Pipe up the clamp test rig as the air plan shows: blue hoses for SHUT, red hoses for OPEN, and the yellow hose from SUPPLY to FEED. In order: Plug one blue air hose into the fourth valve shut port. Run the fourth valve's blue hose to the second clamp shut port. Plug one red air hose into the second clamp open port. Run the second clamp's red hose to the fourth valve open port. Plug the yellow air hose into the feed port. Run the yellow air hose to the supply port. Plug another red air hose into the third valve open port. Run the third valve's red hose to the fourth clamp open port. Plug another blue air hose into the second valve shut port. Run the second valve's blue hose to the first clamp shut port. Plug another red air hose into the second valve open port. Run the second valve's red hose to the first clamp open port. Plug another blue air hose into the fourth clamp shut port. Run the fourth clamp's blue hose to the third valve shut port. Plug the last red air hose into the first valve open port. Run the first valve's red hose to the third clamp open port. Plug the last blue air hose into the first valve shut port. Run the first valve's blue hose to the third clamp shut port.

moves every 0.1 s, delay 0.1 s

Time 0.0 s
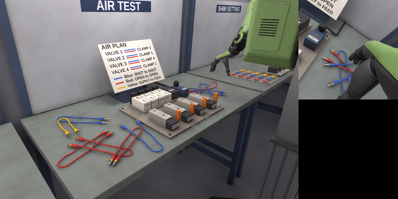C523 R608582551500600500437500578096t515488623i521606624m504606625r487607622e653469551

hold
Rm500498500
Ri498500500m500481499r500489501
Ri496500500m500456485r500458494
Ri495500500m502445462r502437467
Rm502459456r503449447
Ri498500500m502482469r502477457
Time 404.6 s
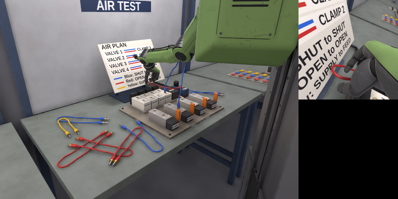C523 R501600557478596519566500575010t519525625i521568625m506533591r491532592e540535472

R500505499
R500504499501499501500
hold
hold
hold
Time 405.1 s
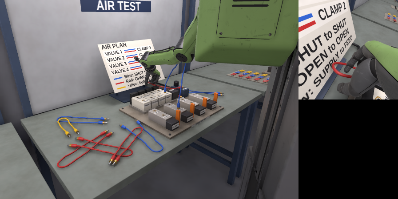C523 R501603557475595521565500576010t519525625i521568625m506533591r491532592e541536472

R500500500t501515499i501492500
hold
Ri501492500
Ri499491499
Rt500502500i499492499
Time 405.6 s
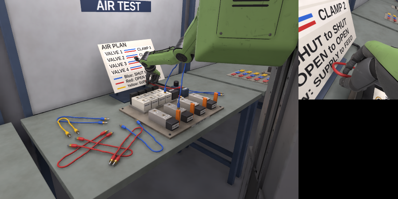C523 R501603557475595520565500576000t520539624i522560626m506533591r491532592e541536472

hold
hold
hold
hold
R502496499500502500500
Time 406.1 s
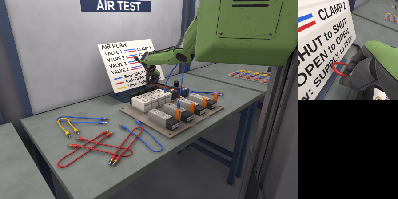C523 R501603557475595521565500576000t521539625i521553625m506533591r491532592e541536472

R504493498500504499500
R506489496501506499500
R507485495501507499500
R506482496501508499500
R505480496501509499500
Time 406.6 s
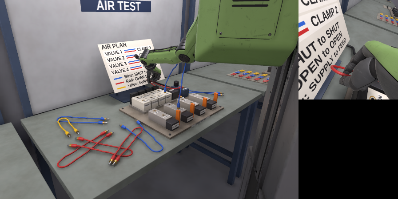C523 R503598556479595524571498570000t521539625i521553625m506533591r491532592e544536472

R504479496501509499500
R505479496500509498500
R506479495500509498500
R507480495501508498500
R509481494500508497500
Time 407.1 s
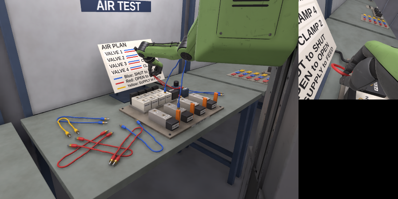C523 R507587554486595528582495557000t520539624i521553625m506533591r491532592e546534474

R510480494500508497500
R507479495500508497500
R506480494499507498500
R504480495499507498500
R502481496500506499500
